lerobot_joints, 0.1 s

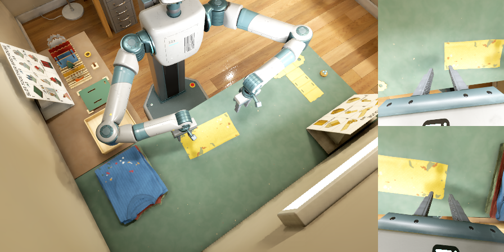R joints 79 44 -84 123 82 -92 80, 499 -189 112, 0 1 -100, -3 -100 -1, 50. L joints 97 38 -94 118 -85 87 -96, 523 153 193, 0 0 -100, 7 -100 0, 50. Torso joints 711. Base. Camera 897 -388 1452, -31 18 -94, 48 88 1
{"right_j1.pos": 78.6, "right_j2.pos": 44.0, "right_j3.pos": -84.4, "right_j4.pos": 122.8, "right_j5.pos": 81.7, "right_j6.pos": -92.0, "right_j7.pos": 80.2, "right_grip.pos": 39, "left_j1.pos": 96.7, "left_j2.pos": 38.1, "left_j3.pos": -94.2, "left_j4.pos": 117.9, "left_j5.pos": -85.5, "left_j6.pos": 87.4, "left_j7.pos": -96.2, "left_grip.pos": 39, "t1.pos": 710.6, "forward.pos": 0.0, "left.pos": 0.0, "turn_left.pos": 0.0}

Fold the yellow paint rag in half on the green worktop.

{"right_j1.pos": 78.1, "right_j2.pos": 43.8, "right_j3.pos": -84.7, "right_j4.pos": 122.4, "right_j5.pos": 81.2, "right_j6.pos": -91.7, "right_j7.pos": 80.0, "right_grip.pos": 39, "left_j1.pos": 96.7, "left_j2.pos": 38.1, "left_j3.pos": -94.2, "left_j4.pos": 117.9, "left_j5.pos": -85.5, "left_j6.pos": 87.4, "left_j7.pos": -96.2, "left_grip.pos": 39, "t1.pos": 710.5, "forward.pos": -0.1, "left.pos": -0.1, "turn_left.pos": 0.0}
